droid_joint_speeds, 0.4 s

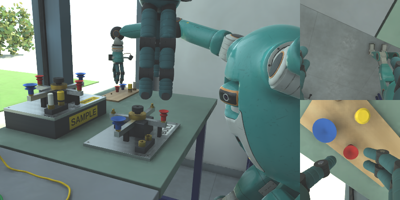R joints 123 76 -113 54 120 -80 -118, 602 -495 894, 0 1 -100, -43 90 1, 43, tips 0 -31 145, 12 29 147, -12 29 147. L joints 45 130 -9 94 128 -97 101, 392 465 1088, 0 0 -100, 0 -100 0, 126, tips 0 75 145, 12 -74 147, -12 -74 147. Torso joints 385. Base. Camera 390 826 1150, 3 -96 -26, -100 -4 3

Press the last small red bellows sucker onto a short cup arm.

[-0.13, -0.07, -0.11, -0.01, 0.11, 0.21, -0.03, 0.76, 0.000, 0.025, -0.005, 0.000, -0.022, -0.005, 0.000, -0.022, -0.005, 0.00, -0.01, 0.00, 0.01, 0.00, 0.01, 0.00, 0.00, 0.000, 0.000, 0.000, 0.000, 0.000, 0.000, 0.000, 0.000, 0.000, 0.003, 0.000, 0.000, 0.000]
